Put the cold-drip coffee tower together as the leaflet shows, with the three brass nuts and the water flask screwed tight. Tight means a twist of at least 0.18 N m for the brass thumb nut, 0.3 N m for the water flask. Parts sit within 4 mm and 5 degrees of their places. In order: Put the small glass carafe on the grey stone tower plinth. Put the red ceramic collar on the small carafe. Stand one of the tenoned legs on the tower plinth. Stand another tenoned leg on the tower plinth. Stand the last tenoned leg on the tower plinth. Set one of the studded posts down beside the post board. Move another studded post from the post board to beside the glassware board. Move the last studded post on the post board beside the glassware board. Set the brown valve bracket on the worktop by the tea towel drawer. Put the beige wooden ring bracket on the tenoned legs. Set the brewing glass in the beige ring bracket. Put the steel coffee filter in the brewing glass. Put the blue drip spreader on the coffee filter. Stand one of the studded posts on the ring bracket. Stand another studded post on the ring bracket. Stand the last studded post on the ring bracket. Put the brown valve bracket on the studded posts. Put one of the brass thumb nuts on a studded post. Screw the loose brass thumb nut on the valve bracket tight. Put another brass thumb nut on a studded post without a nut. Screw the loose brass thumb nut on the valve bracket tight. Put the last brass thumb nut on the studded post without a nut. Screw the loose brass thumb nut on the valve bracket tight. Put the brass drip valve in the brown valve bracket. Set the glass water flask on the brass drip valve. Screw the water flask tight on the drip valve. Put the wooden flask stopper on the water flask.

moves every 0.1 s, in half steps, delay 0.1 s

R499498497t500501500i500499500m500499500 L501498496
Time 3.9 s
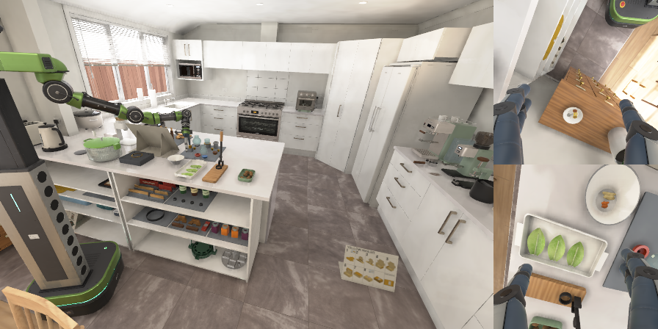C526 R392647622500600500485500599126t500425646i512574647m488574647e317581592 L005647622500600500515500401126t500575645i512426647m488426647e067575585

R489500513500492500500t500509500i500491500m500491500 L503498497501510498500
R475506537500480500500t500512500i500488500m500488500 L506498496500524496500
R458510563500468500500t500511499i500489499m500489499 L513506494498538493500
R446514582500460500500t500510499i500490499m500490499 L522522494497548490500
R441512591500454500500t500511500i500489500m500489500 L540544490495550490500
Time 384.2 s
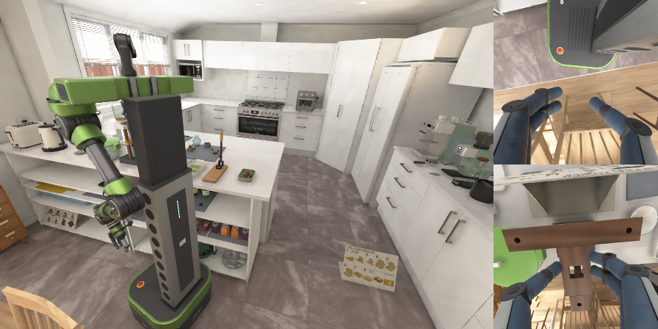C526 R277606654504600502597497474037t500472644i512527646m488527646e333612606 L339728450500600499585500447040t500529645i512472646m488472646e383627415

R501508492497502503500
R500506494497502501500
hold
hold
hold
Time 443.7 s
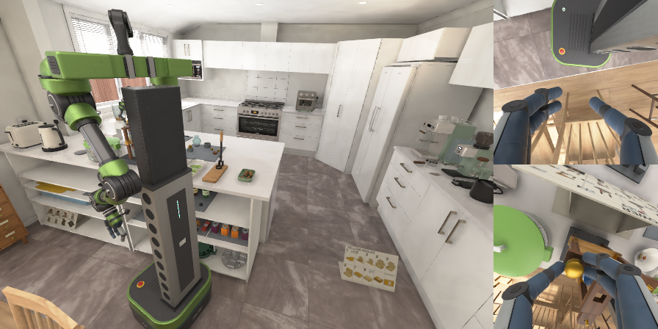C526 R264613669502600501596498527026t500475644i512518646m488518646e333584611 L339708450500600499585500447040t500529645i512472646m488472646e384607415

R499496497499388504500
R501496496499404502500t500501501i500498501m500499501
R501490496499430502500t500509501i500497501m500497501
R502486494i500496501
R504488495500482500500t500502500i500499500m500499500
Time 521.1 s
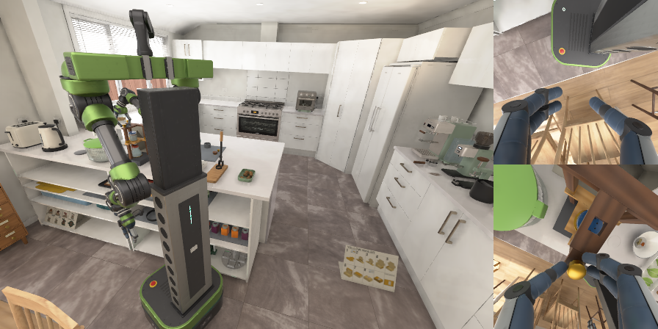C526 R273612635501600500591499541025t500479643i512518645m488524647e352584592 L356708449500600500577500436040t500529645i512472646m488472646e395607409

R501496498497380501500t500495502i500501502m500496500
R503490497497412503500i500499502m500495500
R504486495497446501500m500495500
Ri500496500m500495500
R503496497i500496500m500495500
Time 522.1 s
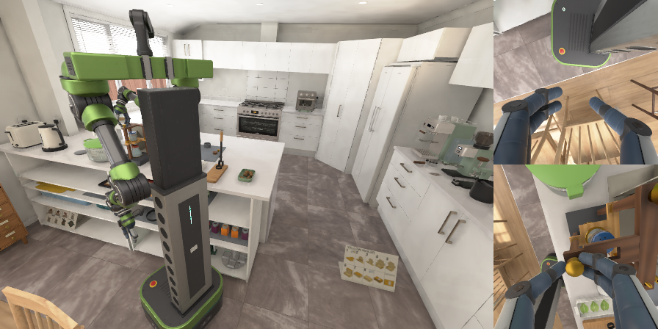C526 R272611635500600500539500592017t500479644i512513646m488515646e347562597 L356708449500600500577500436040t500529645i512472646m488472646e396607409

R503500497500618500500t500526488i500478490m500477490
R503500497499634502500
R503502497499642502500
R501502496501646503500
R501502496501648503500
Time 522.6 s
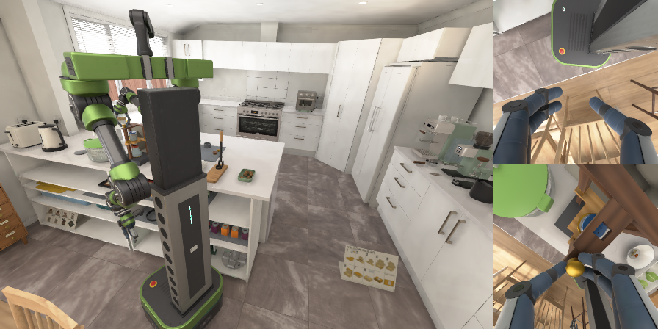C526 R273612635501600500591499541016t500480643i512512645m488514645e352584592 L356708449500600500577500436040t500529645i512472646m488472646e395607409

R499500497501632503500
R499500497501592503500
hold
hold
hold
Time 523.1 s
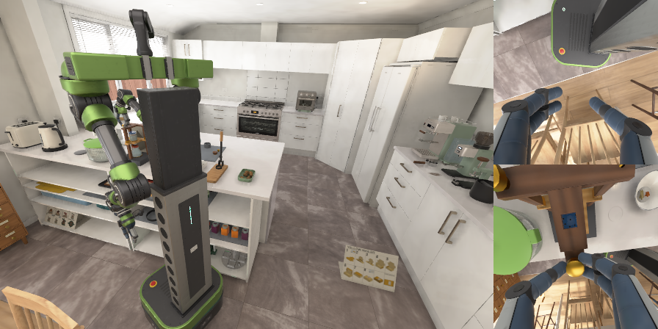C526 R272612635500600499594499466016t500480643i512512645m488514645e353592585 L356708449500600500577500436040t500529645i512472646m488472646e395607409

hold
hold
Rt500516494i500487495m500486495
R503500499502492501500t500503499i500498499m500497499
R503502499500456500500t500499500i500501500m500501500
R504502500500414500500t500498500i500502500m500502500
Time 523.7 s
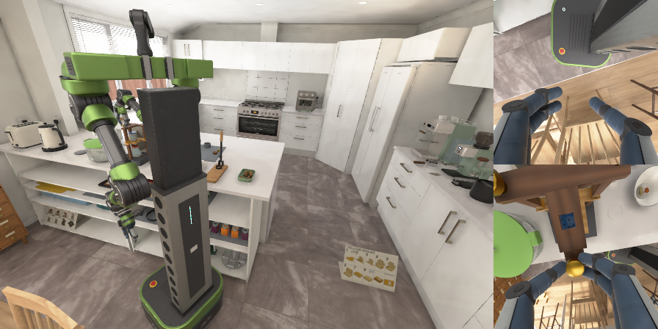C526 R272612635500600500593500464017t500479644i512513646m488515646e353592585 L356708449500600500577500436040t500529645i512472646m488472646e395607409

R504500500499380502500t500497500i500503500m500503500
R502498501499364502500i500503500m500503500
R502496501499358504500t500498500
R500494500499358504500t500499500
R501494498497366503500i500506500m500505500
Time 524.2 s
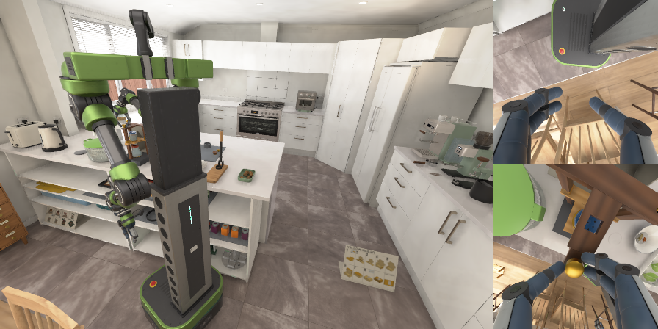C526 R273612635501600501594498534025t500475644i512517646m488518646e353586591 L356708449500600499577500436040t500529645i512472646m488472646e395607409

R499496497497374501500t500501501i500507501
R501494498497398501500t500504502i500497501m500497501
R501488496499432502500t500509502i500496501m500497501
R504486495499464502500t500509501i500495500m500496501
R504490495t500498500i500495500m500495500
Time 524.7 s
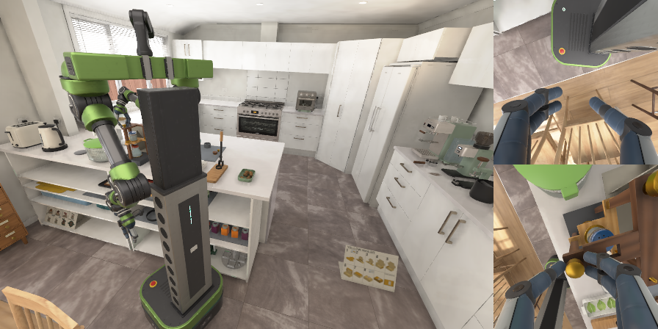C526 R272612635500600500543500590024t500478646i512518647m488519647e347564597 L356708449500600500577500436040t500529645i512472646m488472646e395607409

R505498498t500509496i500492498m500490497
R503504499t500520490i500485494m500483493
R503506499500514500500t500527487i500483492m500481491
R503504499500546500500t500524489
R503504497500576500500t500526487i500482492m500478491
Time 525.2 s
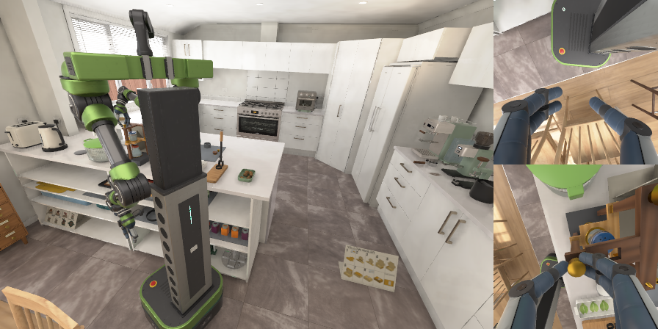C526 R272611635500600500538500593016t500482645i512513646m488517646e346562597 L356708449500600500577500436040t500529645i512472646m488472646e396607409

R505504498500604500500t500527486i500481491m500477490
R505504498500624500500t500528486
R505504498499638502500i500480490m500476489
R504504495499644502500t500528486
R502504494499646502500
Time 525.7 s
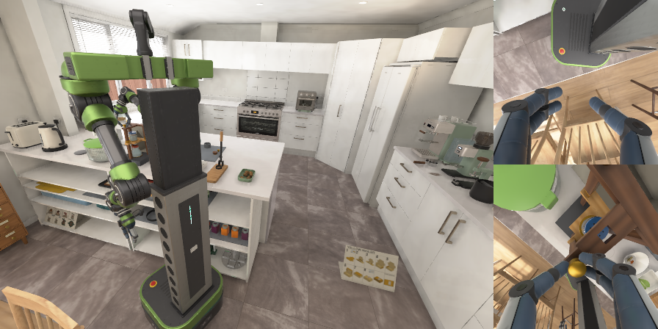C526 R273611635501600501586499551016t500483644i512513646m488518646e352582593 L356708449500600500577500436040t500529645i512472646m488472646e395607409

R501504496499646502500t500525488i500482492m500478491
R501504498501616503500t500512496i500492497m500490497
R499504497t500499500i500501500m500501500
R501504498501504503500t500498500i500501500m500502500
R501504498502440501500t500497500i500502500m500502500
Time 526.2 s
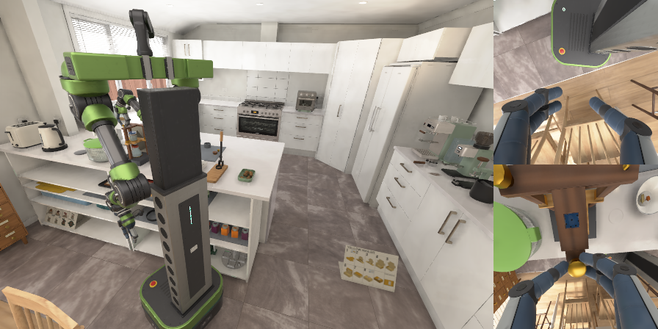C526 R273611635500600499595499469018t500482644i512514646m488519647e353592585 L356708449500600500577500436040t500529645i512472646m488472646e395607409

R503502499500394500500t500497500i500504500m500503500
R503498499500368500500t500495500i500509500m500504500
R502496501499360502500t500494501m500504500
R501496498499356504500t500496501
R500496500499362504500t500500501i500502501
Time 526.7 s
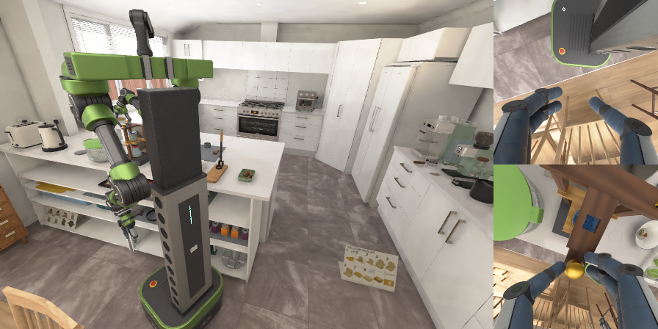C526 R273612635502600500596498529031t500475645i512522646m488523647e353587590 L356708449500600499577500436040t500529645i512472646m488472646e395607409

R501496498497370503500t500501500
R501494498497388501500t500506500i500495500m500494500
R501488496497422501500t500506500i500495500m500495500
R502486494t500510497i500493498m500492498
R504490495499482502500t500518492i500487495m500487495
